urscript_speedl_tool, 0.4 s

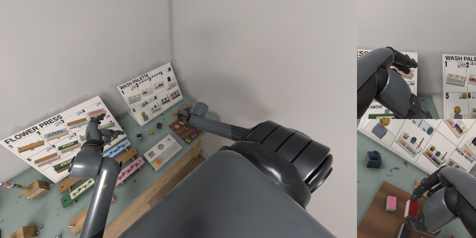R 28 659 490, -5 100 0, -56 -3 83, 13, tips 16 26 124, 25 66 125, 6 44 66, -13 40 58. L -305 462 319, 24 65 73, 79 30 -53, 96, tips 17 13 122, 29 -106 123, 6 -107 125, -18 -107 121. Base. Camera 1534, 0 79 61, 100 0 0

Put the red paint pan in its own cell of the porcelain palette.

speedl(in_tool([0.202, -0.114, 0.010, -0.02, 0.08, 0.08]), a=5) # right
rq_move(255) # right
set_thumb([0.000, 0.000, 0.000]) # right
set_index([0.000, 0.000, 0.000]) # right
set_middle([0.000, 0.001, -0.002]) # right
set_ring([0.000, 0.003, -0.003]) # right
speedl(in_tool([0.000, 0.000, 0.000, 0.00, 0.00, 0.00]), a=5) # left
rq_move(0) # left
set_thumb([0.000, 0.000, 0.000]) # left
set_index([0.000, 0.000, 0.000]) # left
set_middle([0.000, 0.000, 0.000]) # left
set_ring([0.000, 0.000, 0.000]) # left
set_base([0.000, 0.000, 0.000])
